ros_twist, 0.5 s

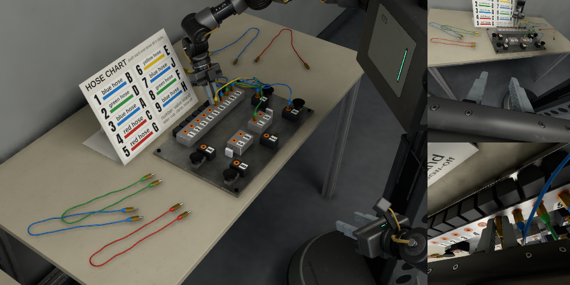R 534 -383 65, -25 43 -86, -87 -50 0, 13. L 386 436 329, 30 -81 -50, -94 -34 0, 40. Base. Camera 825 1118 1232, -14 -73 -67, -98 18 1

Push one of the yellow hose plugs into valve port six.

right_twist: {linear: {x: 0.000, y: 0.000, z: 0.000}, angular: {x: 0.00, y: 0.00, z: 0.00}}
right_gripper: {position: 0.028}
left_twist: {linear: {x: 0.000, y: 0.000, z: 0.000}, angular: {x: 0.00, y: 0.00, z: 0.00}}
left_gripper: {position: 0.040}
cmd_vel: {linear: {x: 0.000, y: 0.000}, angular: {z: 0.000}}
